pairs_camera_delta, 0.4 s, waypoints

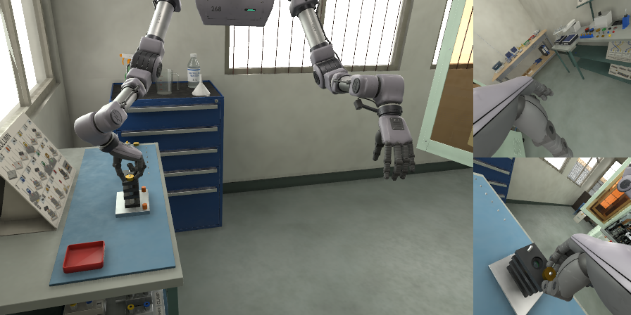R -350 61 1220, -3 91 41, 80 -22 56, 23, tips 15 26 124, 22 65 125, 5 64 125, -11 40 66, -27 38 59. L 408 23 1037, -3 91 41, 0 -41 91, 96, tips 15 12 123, 26 -105 124, 5 -106 125, -16 -106 122, -40 -102 103. Base. Camera 703, 3 -91 -41

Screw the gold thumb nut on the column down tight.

R: position x=+1 y=+1 z=+0 rotation rx=-1.6 ry=+46.6 rz=+20.9 grip=-20 thumb thumb_x=+4 thumb_y=+34 thumb_z=-13 index index_x=-1 index_y=-15 index_z=-6 middle middle_x=+0 middle_y=-15 middle_z=-7 ring ring_x=+0 ring_y=+0 ring_z=-5 little little_x=+0 little_y=+0 little_z=-3 | base forward=+0 left=+0 turn_left=+0.0
